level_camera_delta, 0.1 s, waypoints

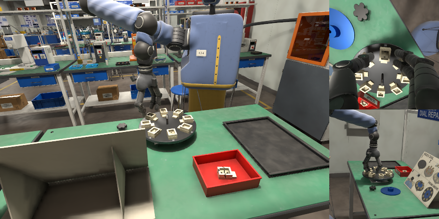R -87 364 720, 0 100 0, 55 0 84, 52, tips 0 -38 176, 15 37 178, -15 37 178. Camera 473, -2 46 89, 100 4 0

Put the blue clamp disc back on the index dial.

R436491444500482500505t500498500i500503500m500503500
